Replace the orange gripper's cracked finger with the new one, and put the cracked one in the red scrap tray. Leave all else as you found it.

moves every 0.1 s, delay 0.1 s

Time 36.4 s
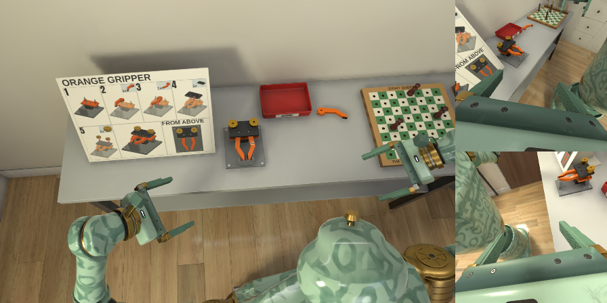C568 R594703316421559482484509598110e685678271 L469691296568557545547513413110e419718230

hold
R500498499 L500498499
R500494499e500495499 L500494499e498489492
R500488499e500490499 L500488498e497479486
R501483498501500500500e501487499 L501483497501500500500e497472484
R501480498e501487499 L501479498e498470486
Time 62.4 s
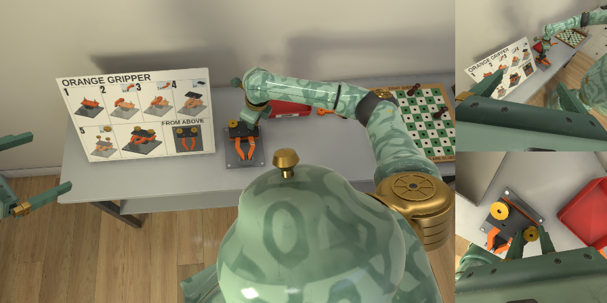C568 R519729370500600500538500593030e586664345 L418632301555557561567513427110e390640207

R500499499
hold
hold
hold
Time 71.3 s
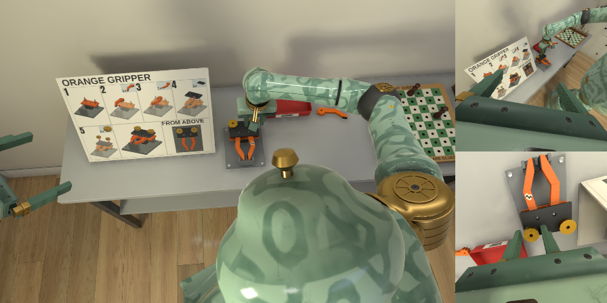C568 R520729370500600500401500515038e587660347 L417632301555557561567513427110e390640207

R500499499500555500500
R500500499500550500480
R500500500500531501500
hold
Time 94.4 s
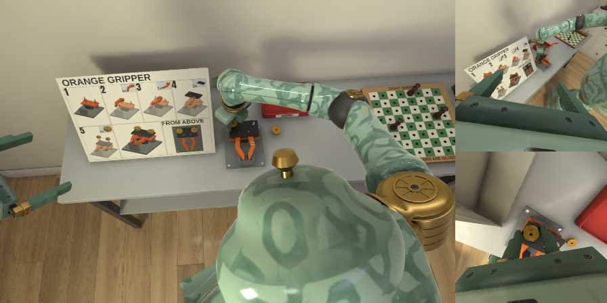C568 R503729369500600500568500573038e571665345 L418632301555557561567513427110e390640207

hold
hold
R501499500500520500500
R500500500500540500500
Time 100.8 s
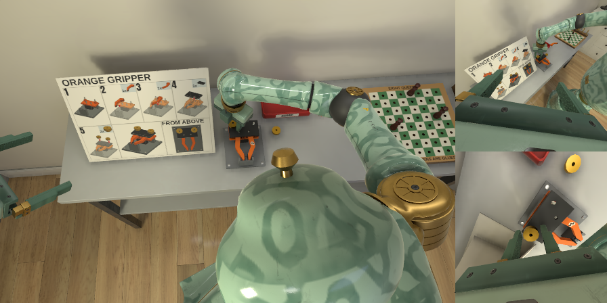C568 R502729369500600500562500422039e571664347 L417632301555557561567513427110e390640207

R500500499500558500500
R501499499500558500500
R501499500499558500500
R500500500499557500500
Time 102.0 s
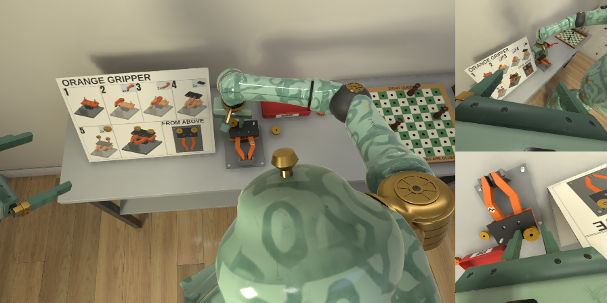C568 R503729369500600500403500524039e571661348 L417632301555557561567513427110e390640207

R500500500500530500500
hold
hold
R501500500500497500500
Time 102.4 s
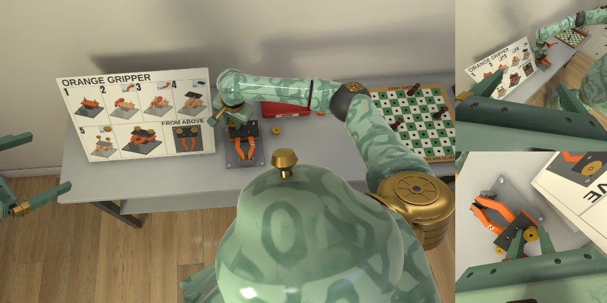C568 R502729369500600500412500548028e570661348 L417632301555557561567513427110e390640207

R501499500500481500500
R501499500500462500500
R501499500500449500500
R501499500500444500500
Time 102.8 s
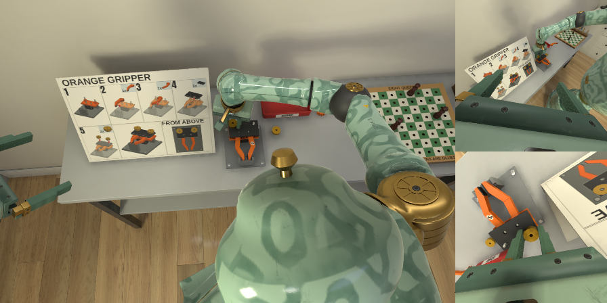C568 R502729369500600500400500505028e571662348 L417632301555557561567513427110e390640207

R501499500500442500500
R501499500500442500500
R500499500500442500500
R500499500500442500500
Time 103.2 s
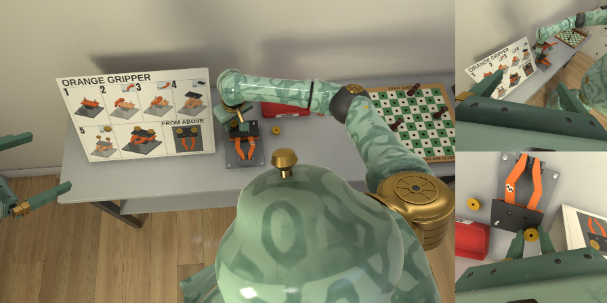C568 R502729369500600500429500429028e571663347 L417632301555557561567513427110e390640207

R500499500500442500500
R500499500500441500500
R500499500500441500500
R500499500500441500500
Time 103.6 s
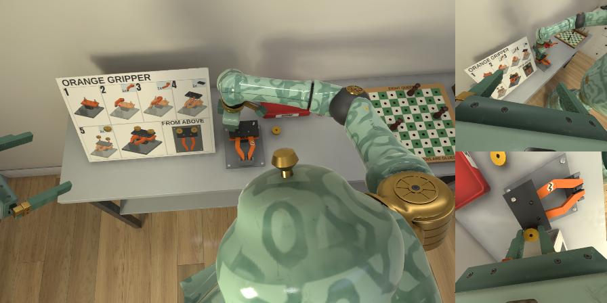C568 R502729369500600500506500400028e571663347 L417632301555557561567513427110e390640207

R500499500500442500500
R500499499500442500500
R500499499500442500500
R500499499500441500500
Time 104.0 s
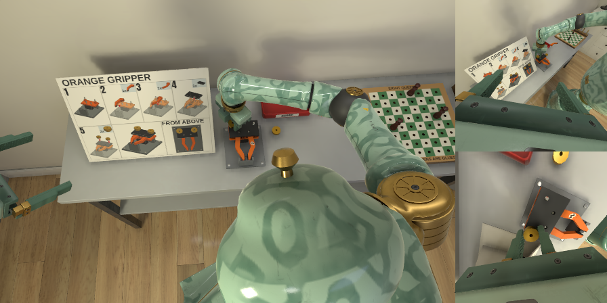C568 R502729369500600500578500437028e571664346 L417632301555557561567513427110e390640207

R500499499500442500500
R500499499500442500500
R500499499500442500500
R500499499500443500500
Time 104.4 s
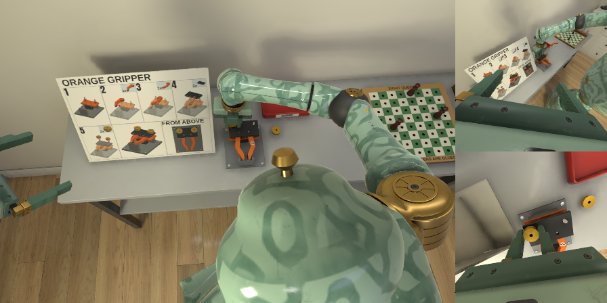C568 R502729369500600500599500516028e571665346 L417632301555557561567513427110e390640207

R501499499500446500500
R501499499500452500510
R501499499500470500500
R500499500500488500500
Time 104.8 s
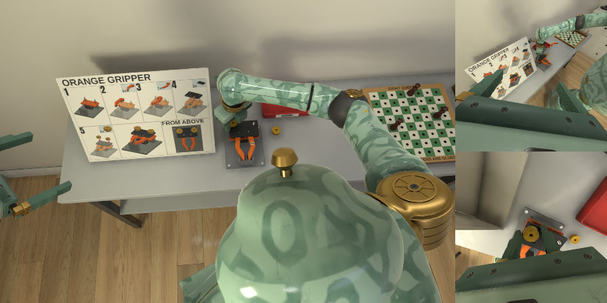C568 R502729369500600500569500572038e571665346 L417632301555557561567513427110e390640207

hold
hold
hold
hold
R501499499500520500500
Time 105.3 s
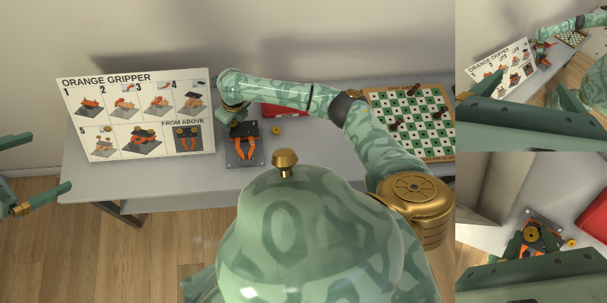C568 R502729369500600500568500573038e570665346 L417632301555557561567513427110e390640207

R501500500500540500500
R500500500500552500500
R500500500500556500500
R500499499500558500500
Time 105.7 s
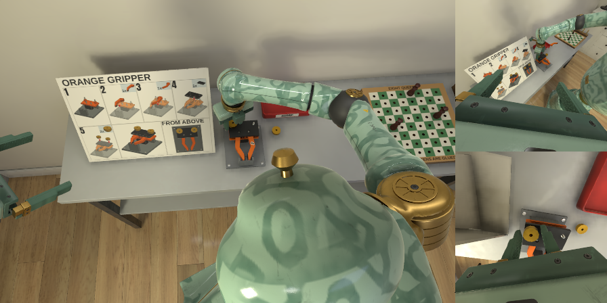C568 R502729369500600500597500525038e571665346 L417632301555557561567513427110e390640207

R501499500500558499500
R501499500500558499500
R500500500500558500500
R500500500500558500500
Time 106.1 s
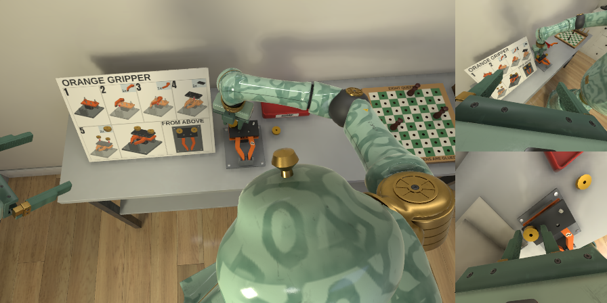C568 R503729369500600500584500445038e571664346 L417632301555557561567513427110e390640207

R500499500500558500500
R500499499500558500500
R501500499500558500500
R501500500500559500500
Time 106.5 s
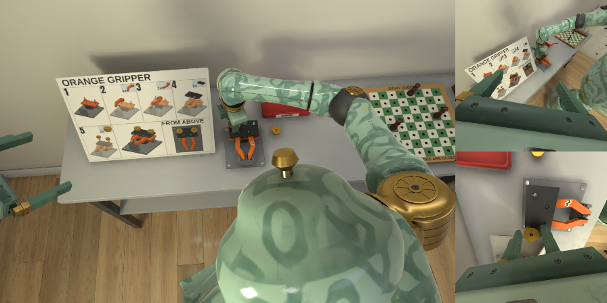C568 R502729369500600500516500401038e571663347 L417632301555557561567513427110e390640207

R500499500500559500500
R500499500500558500500
R500500499500558500500
R501500499500558500500
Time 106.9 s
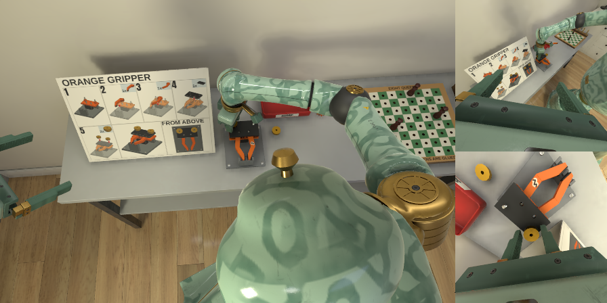C568 R502729369500600500437500422038e571663347 L417632301555557561567513427110e390640207

R500499500500559500500
R500499500500558500500
R500500499500557500500
R501500499500554500500e501495502
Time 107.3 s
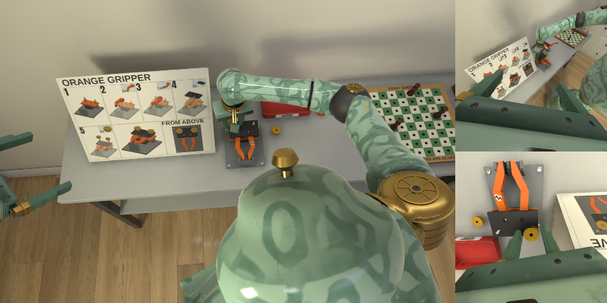C568 R502729369500600500400500495038e570662348 L417632301555557561567513427110e390640207

R501499500500547500480
R500499500500529501500
R501500500500512500500
hold
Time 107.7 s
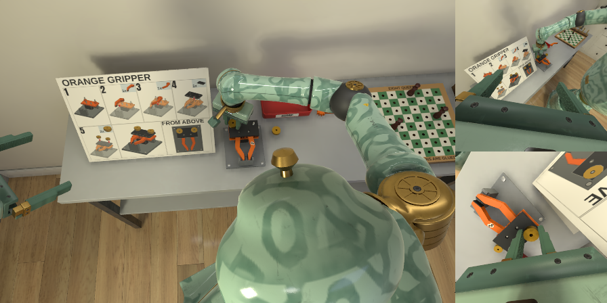C568 R502729369500600500412500548028e570660348 L417632301555557561567513427110e390640207

R501500500500496500500
R501500500500480500500
R501500500500462500500
R501500500500449500500
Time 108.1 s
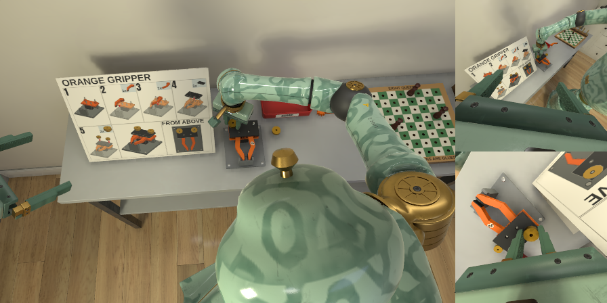C568 R502729369500600500405500532028e571661348 L417632301555557561567513427110e390640207

R501499500500444500500
R501499500500442500500
R501499500500442500500
R500499500500442500500
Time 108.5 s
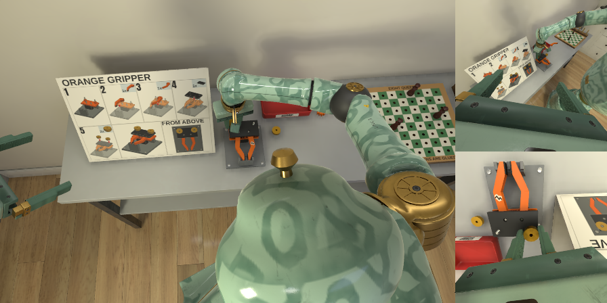C568 R502729369500600500411500454028e571662348 L417632301555557561567513427110e390640207

R500499500500442500500
R500499500500441500500
R500499500500442500500
R500499500500442500500
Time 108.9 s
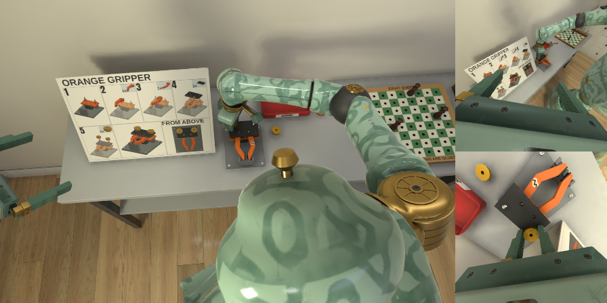C568 R502729369500600500475500403028e571663347 L417632301555557561567513427110e390640207

R500499500500442500500
R500499500500442500500
R500499499500442500500
R500499499500442500500
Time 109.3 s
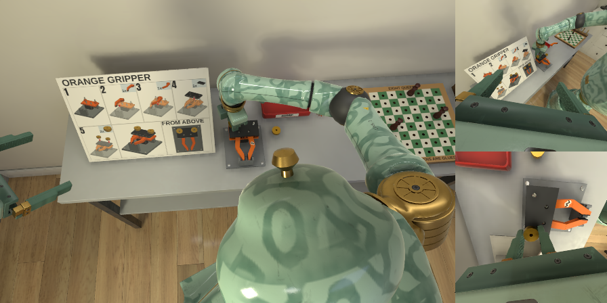C568 R502729369500600500555500416028e571664347 L418632301555557561567513427110e390640207

R500498499500442500500
R500498499500442500500
R500498499500441500500
R500498499500442500500
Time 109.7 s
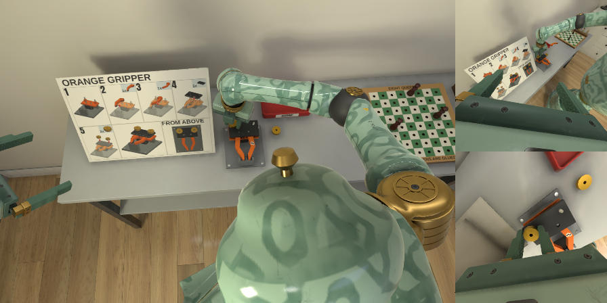C568 R502729369500600500599500484028e571664346 L417632301555557561567513427110e390640207

R500498499500443500500
R501498499500445500500
R501498499500452500500
R501499500500470500500
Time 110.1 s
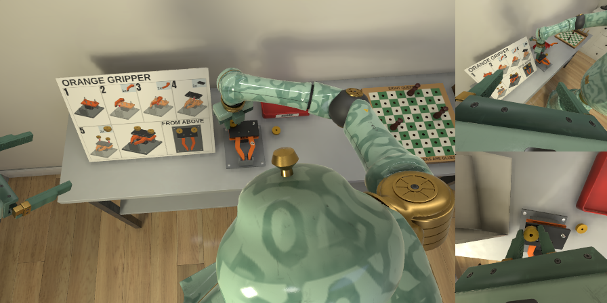C568 R502728369500600500580500560028e571665346 L417632301555557561567513427110e390640207

hold
hold
hold
R500488499
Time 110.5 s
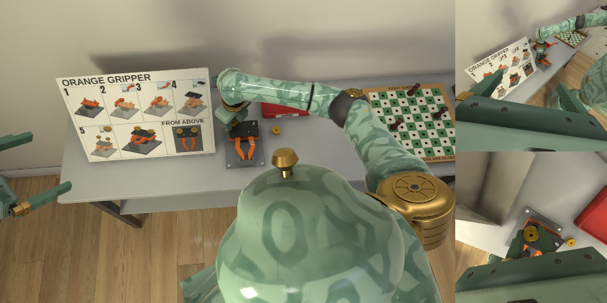C568 R502728369500600500568500573028e571665346 L417632301555557561567513427110e390640207

R499477497500502500500
R496474491500506500500
R490479483500511500500
R482492472500519499500
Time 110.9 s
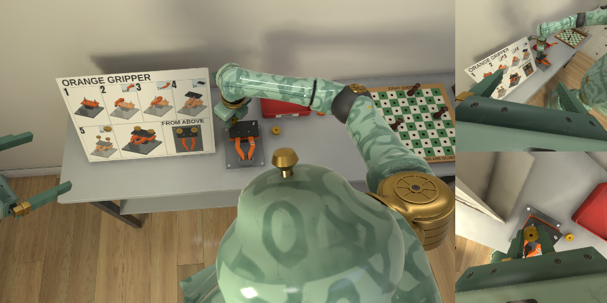C568 R502721367500600500571500570028e572662347 L418632301555557561567513427110e390640207

R476505462500526499500
R473521455500531500500
R472532454500532501500
R475542459500529501500
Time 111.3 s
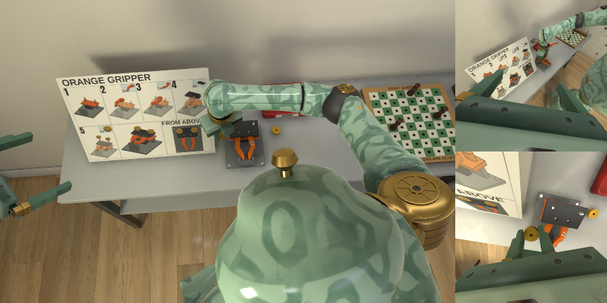C568 R492723353500600501591499542028e564663346 L417632301555557561567513427110e390640207

R479545466500524501500
R486542477500516501500
R492535487500509501500
R497523495500504501500
